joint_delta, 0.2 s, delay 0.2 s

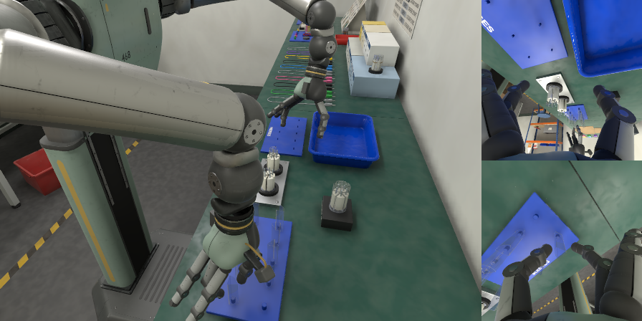R joints 113 56 -133 111 -69 3 -91, 452 -368 72, -6 -8 -99, -61 -78 10, 30, tips 0 -25 145, 23 98 133, 0 23 147, -23 98 133. L joints 96 42 -107 93 -65 23 -59, 529 164 106, -15 -34 -93, 92 -39 0, 105, tips 0 62 145, 23 -102 129, 0 -61 147, -23 -102 129. Torso joints 729. Base. Camera 560 -671 568, -21 79 -58, 97 24 -3

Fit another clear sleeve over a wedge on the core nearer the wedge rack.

R499500500500501499500487t500508500i500505496m500494500r500505496 L500500500500500500500501t500500500i500500500m500499500r500500500 B500500500
